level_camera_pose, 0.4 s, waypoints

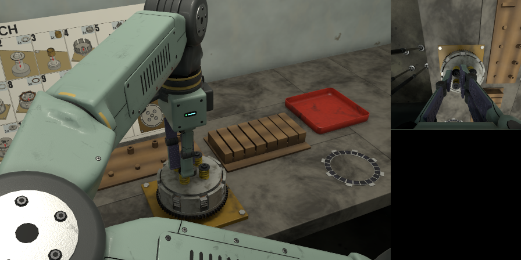R -30 419 511, 0 100 0, -35 0 94, 16. Base. Camera 538, -1 57 82, 100 3 0
R493605378500600500465500594016 B500500500

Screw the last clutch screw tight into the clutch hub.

R493606378500600500465500594000
